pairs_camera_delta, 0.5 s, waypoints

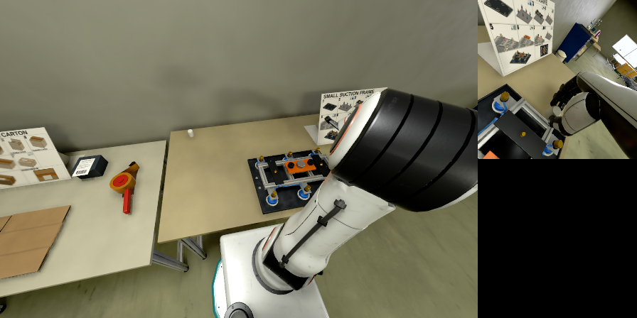R 494 5 750, 1 63 78, 93 -29 22, 22, tips 22 44 176, 34 87 178, 8 88 178, -14 60 80, -31 59 72. Base. Camera 726, 0 -63 -78

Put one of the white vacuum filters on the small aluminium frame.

position x=-81 y=-13 z=+2 rotation rx=+0.0 ry=-10.3 rz=-11.2 grip=-15 thumb thumb_x=+1 thumb_y=+17 thumb_z=-5 index index_x=-2 index_y=-8 index_z=-3 middle middle_x=+0 middle_y=-9 middle_z=-4 ring ring_x=-1 ring_y=+1 ring_z=-1 little little_x=+1 little_y=-1 little_z=+1 | base forward=+0 left=+1 turn_left=+0.0
